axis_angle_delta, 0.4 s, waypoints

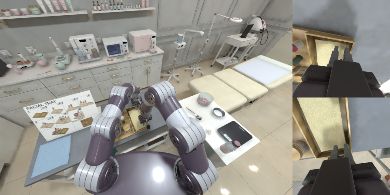R 405 13 61, 7 3 -100, 42 -91 0, 20. L 567 85 54, -1 0 -100, 41 -91 0, 20. Base. Head 0 48. Camera 24 1 803, 67 0 -75, 0 -100 0

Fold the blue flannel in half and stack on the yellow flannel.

right position: -1.5 2.2 7.9; rotation: 0.20 0.87 -0.44 0.5; gripper: 3.4
left position: -1.3 2.3 8.0; rotation: -0.41 -0.90 0.12 0.1; gripper: 3.4
base: 0.0 0.0 0.0
